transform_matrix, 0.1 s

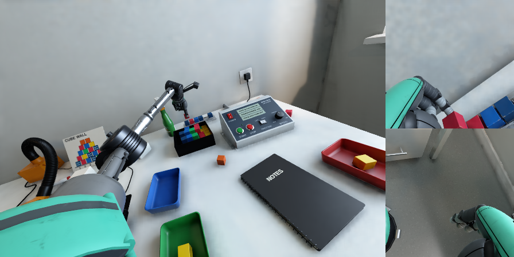R 168 -340 517, -33 0 -94, 94 0 -33, 96, tips 15 -12 123, 21 106 124, 4 106 125, -13 107 122, -28 104 102. L 648 676 821, 4 7 -100, -55 -83 -8, 11, tips 16 -28 124, 15 -65 125, 7 -45 62, -10 -42 56, -22 -42 51. Base. Head 48 15. Camera 232 69 1119, 51 72 -48, 69 -67 -28
right matrix: -0.002 0.943 -0.333 0.168 1.000 0.003 0.004 -0.340 0.004 -0.332 -0.943 0.517; gripper: 0.096; thumb: 0.015 -0.012 0.123; index: 0.021 0.106 0.124; middle: 0.004 0.106 0.125; ring: -0.013 0.107 0.122; little: -0.028 0.104 0.102
left matrix: 0.833 -0.551 0.044 0.648 -0.553 -0.830 0.067 0.676 0.000 -0.080 -0.997 0.821; gripper: 0.011; thumb: 0.016 -0.028 0.124; index: 0.015 -0.065 0.125; middle: 0.007 -0.045 0.062; ring: -0.010 -0.042 0.056; little: -0.022 -0.042 0.051
base: 0.000 0.000 0.000
head: 0.836 0.261

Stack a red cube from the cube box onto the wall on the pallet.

right matrix: -0.002 0.943 -0.333 0.168 1.000 0.003 0.004 -0.340 0.004 -0.333 -0.943 0.517
left matrix: 0.833 -0.551 0.046 0.649 -0.553 -0.831 0.068 0.675 0.001 -0.082 -0.997 0.812; gripper: 0.000; thumb: 0.017 -0.040 0.121; index: 0.017 -0.053 0.121; ring: -0.011 -0.042 0.056; little: -0.022 -0.042 0.050
head: 0.835 0.264
